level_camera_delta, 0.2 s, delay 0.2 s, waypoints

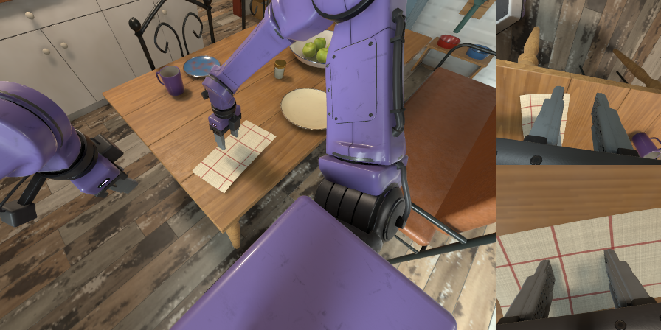R -67 520 443, 0 100 0, 60 0 80, 58. L -252 349 194, -6 96 27, -76 -22 61, 34. Camera 1333, 0 84 54, 100 0 0

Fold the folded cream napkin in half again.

R523528485500499500500 L496529514508502482512
